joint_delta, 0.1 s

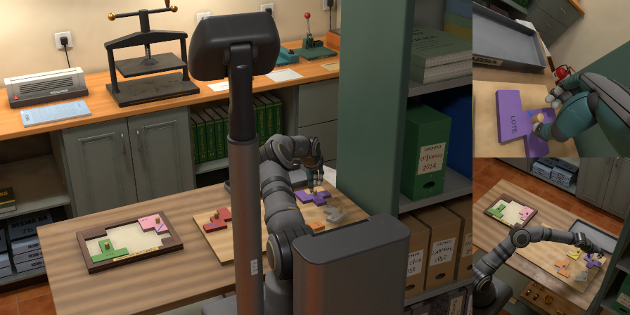R joints 10 63 -43 63 41 31 -1, 582 -351 910, 0 0 -100, 65 -76 0, 35, tips 13 17 104, 18 64 105, 4 64 105. Torso joints 569. Base. Camera -908 513 1851, 83 -34 -44, -39 -92 -5

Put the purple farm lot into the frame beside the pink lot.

R504514510500504483498498t500503500i500498500m500498500 B500500500
